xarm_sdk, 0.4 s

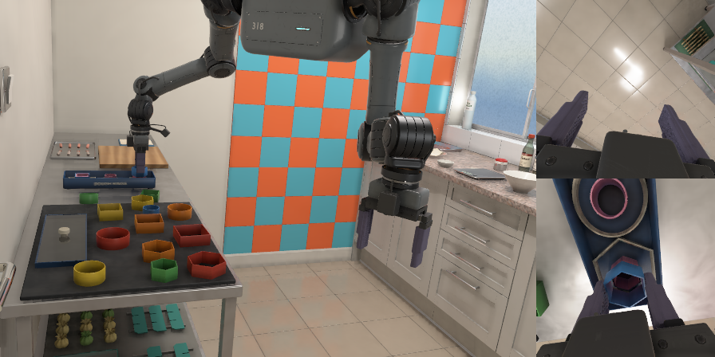R -20 -648 66, 0 1 -100, -55 -83 0, 47. L 274 421 190, 0 0 -100, 0 -100 0, 94. Base. Camera 1080 726 524, -78 -57 -26, -61 79 9
right.set_servo_cartesian([-20.3, -648.2, 66.2, -179.9, 0.4, -33.5])
right.set_gripper_position(429)
left.set_servo_cartesian([273.8, 420.5, 190.2, 180.0, 0.0, 0.0])
left.set_gripper_position(850)
base.move(0.0, 0.0, 0.0)

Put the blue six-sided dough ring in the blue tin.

right.set_servo_cartesian([-20.0, -649.0, 56.5, -179.9, 0.4, -33.0])
right.set_gripper_position(404)
left.set_servo_cartesian([273.8, 420.6, 190.2, 180.0, 0.0, 0.0])
